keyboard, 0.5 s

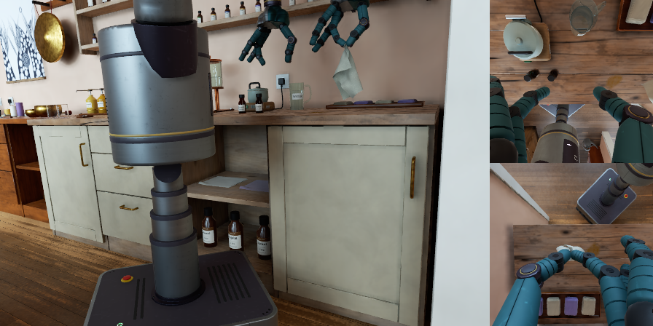R 417 -194 1429, -18 94 -30, -86 -1 51, 0, tips 0 -16 233, 37 124 232, 0 10 234, -37 139 227. L 153 -165 1696, 1 100 0, 86 -1 -51, 104, tips 0 68 232, 37 -160 210, 0 -65 234, -37 -164 207. Camera 992, -1 20 98, 100 5 0

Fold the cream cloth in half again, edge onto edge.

-
